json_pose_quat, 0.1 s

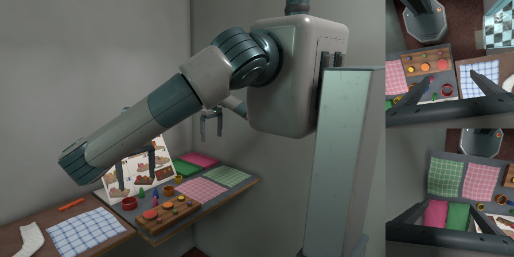R 643 -324 230, 0 0 -100, 0 100 0, 128. L 524 246 202, 0 0 -100, 0 100 0, 128. Base. Camera -290 716 658, 70 -67 -26, -69 -72 -2
{"right": {"position": [0.643, -0.324, 0.230], "rotation": [0.001, 0.000, 1.000, 0.001], "gripper": 0.128}, "left": {"position": [0.524, 0.246, 0.202], "rotation": [0.001, 0.000, 1.000, 0.002], "gripper": 0.128}, "base": [0.000, 0.000, 0.000]}

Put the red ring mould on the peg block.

{"right": {"position": [0.648, -0.321, 0.228], "rotation": [-0.001, 0.000, 1.000, 0.000]}, "left": {"position": [0.528, 0.248, 0.199], "rotation": [-0.001, 0.000, 1.000, 0.000]}, "base": [0.032, 0.020, -0.025]}
